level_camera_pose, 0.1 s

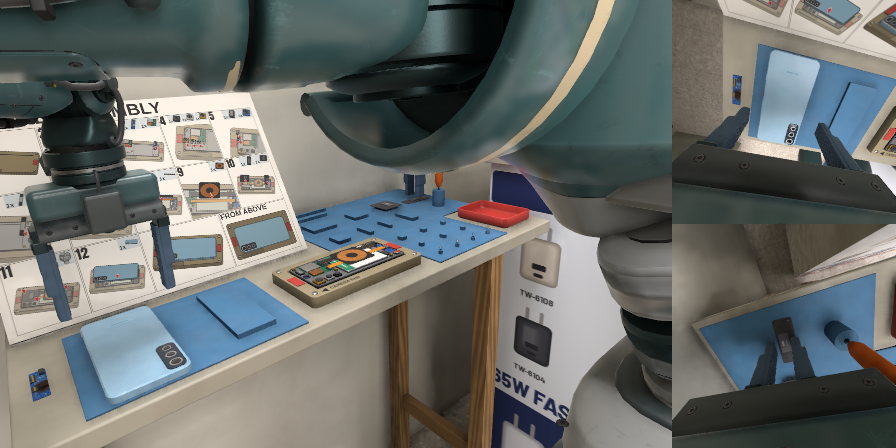R 166 250 967, 1 100 -1, 56 -2 -83, 21. L -244 197 414, 0 100 0, 80 0 61, 92. Base. Camera 271, -2 31 95, 100 6 0
R541563492501600499556498417021 L439549354500600500580500561092 B500500500

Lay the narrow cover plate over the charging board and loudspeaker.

R542563492501600499556498417018
